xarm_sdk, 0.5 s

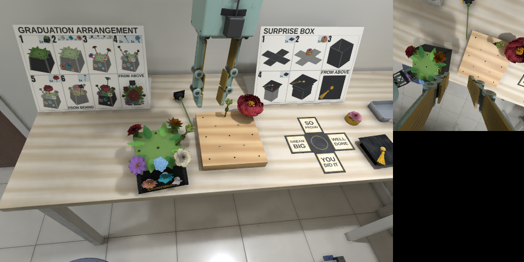R 709 -46 263, -19 -9 -98, 82 -56 -10, 52. Base. Camera 340 -270 671, 50 35 -80, 63 -77 6
arm.set_servo_cartesian([709.4, -45.9, 263.4, -174.0, 10.5, 56.5])
arm.set_gripper_position(249)
base.move(0.0, 0.0, 0.0)

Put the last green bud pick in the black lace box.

arm.set_servo_cartesian([764.8, -28.0, 254.7, -180.4, 12.3, 77.2])
arm.set_gripper_position(264)
